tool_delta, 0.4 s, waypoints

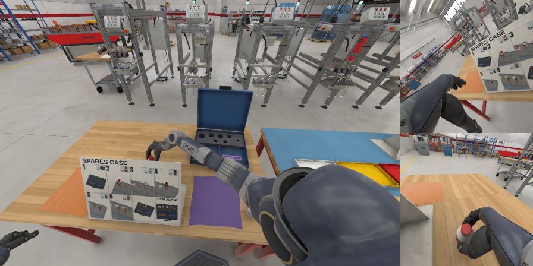R -272 627 459, -33 87 -37, -75 0 66, 37, tips 15 21 124, 24 72 125, 6 74 125, -10 41 57, -21 40 53. L -430 462 32, -12 97 22, 46 26 -85, 96, tips 15 12 123, 21 -106 124, 4 -106 125, -13 -107 122, -28 -104 102. Base. Head -28 42. Camera 703, 0 67 74, 100 0 0

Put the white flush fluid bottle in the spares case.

R494491439499501500485t502522495i499490498m500490497r500500500l500501499 L501500500 B500500500
